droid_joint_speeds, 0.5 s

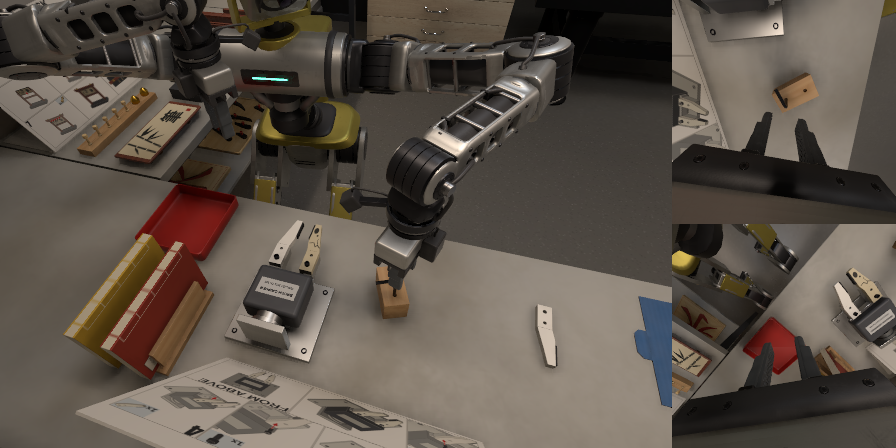R joints 118 24 -74 117 125 -101 142, 262 -46 241, 0 0 -100, 66 75 0, 30. L joints 122 55 -116 97 108 -89 103, 451 295 137, 0 0 -100, -91 42 0, 33. Torso joints 256. Base. Camera 774 269 638, -62 -14 -77, -18 98 -4

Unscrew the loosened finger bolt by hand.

[-0.09, -0.36, -0.32, -0.43, -0.30, 0.20, 0.33, 0.73, -0.08, 0.05, 0.14, -0.11, -0.05, -0.11, -2.13, 0.65, -0.003, 0.000, 0.000, 0.000]
